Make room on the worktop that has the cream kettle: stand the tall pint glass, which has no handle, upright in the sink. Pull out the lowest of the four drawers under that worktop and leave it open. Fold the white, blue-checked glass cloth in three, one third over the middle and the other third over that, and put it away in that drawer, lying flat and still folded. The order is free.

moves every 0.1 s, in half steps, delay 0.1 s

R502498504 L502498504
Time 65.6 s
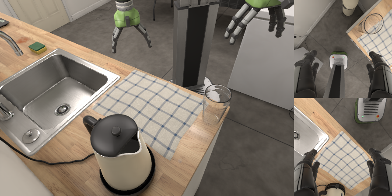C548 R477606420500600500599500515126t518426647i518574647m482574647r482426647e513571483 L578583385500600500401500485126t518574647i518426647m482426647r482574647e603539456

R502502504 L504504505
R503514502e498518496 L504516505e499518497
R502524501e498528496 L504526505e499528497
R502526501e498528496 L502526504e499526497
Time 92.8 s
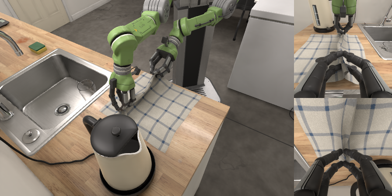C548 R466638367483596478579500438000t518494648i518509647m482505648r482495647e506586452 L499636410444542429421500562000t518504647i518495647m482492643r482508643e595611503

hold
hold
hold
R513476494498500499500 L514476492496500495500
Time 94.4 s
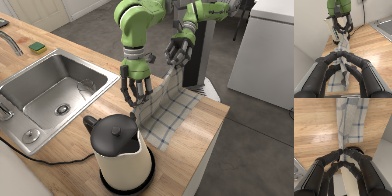C548 R482619353493595470578486439000t518494648i518509648m482505648r482495647e509574445 L516617396455540420426534558000t518504647i518495647m482492643r482507643e598608500

R458546537501500503500t500517492i500478489m500479489r500521489 L456548536506500506500
R457544539501500503500 L458544537505500508500
R458542537502500504500 L460544536505500508500
R461538535 L461540535506500509500
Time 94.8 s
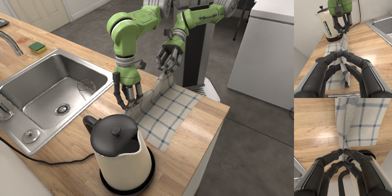C548 R472629360492595471578488439000t518494648i518509648m482505648r482495647e506581449 L506628403453540421424528559000t518504647i518495647m482492643r482507643e595609502

R465536532502500504500 L464536531506500509500
R468534532502500504500 L466534531507502507500
R467532529502500504500 L467532529506502506500
R467530529502500504500 L469532530506500509500
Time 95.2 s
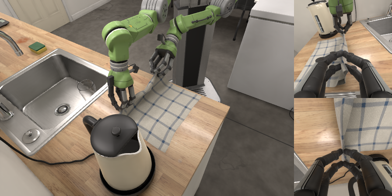C548 R465637366490596473579491439000t518494648i518509648m482505648r482495647e503586453 L498635409451541423423521561000t518504647i518495647m482492643r482507643e592609503

R470530528502500504500 L469532530506500509500
R473528528502500504500 L470528528505500508500
R478524524502500504500 L476522523503500507500
R486510515 L488514516
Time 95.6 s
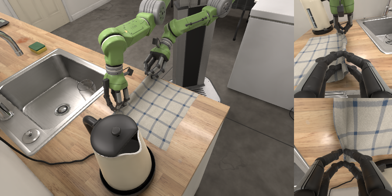C548 R458643371487596475579494439000t518494648i518509648m482505648r482495647e501589456 L492642414449541425422515561000t518504647i518495647m482492643r482507643e588609504

hold
hold
hold
hold
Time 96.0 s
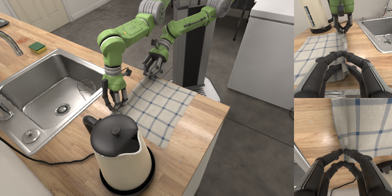C548 R458644371487596475579495439000t518494648i518509648m482505648r482495647e501590456 L491642415449541425422514561000t518504647i518495647m482493643r482507643e588609504

R502498504
hold
hold
hold
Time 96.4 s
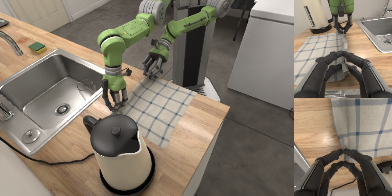C548 R458644372487596475579495439000t518494648i518509648m482505648r482495647e501590456 L491642415449541425422514561000t518504647i518495647m482493643r482507643e588609504

hold
hold
hold
hold
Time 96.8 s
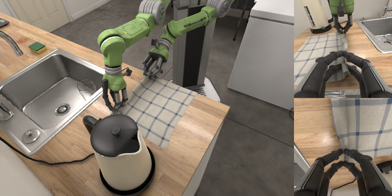C548 R458644372487596475579495439000t518494648i518509648m482505648r482495647e501590456 L491642415449541425422514561000t518504647i518495647m482493643r482507643e588609504

hold
Rt500516492m500480489r500520489 Lt500474483i500538473m500528483r500472483
Rt500507495i500488494m500490494r500510494 Lt500485490i500525484m500517491r500482491
Rt500493498i500503498m500506498r500493498 Lt500505498i500500496m500498500r500502500
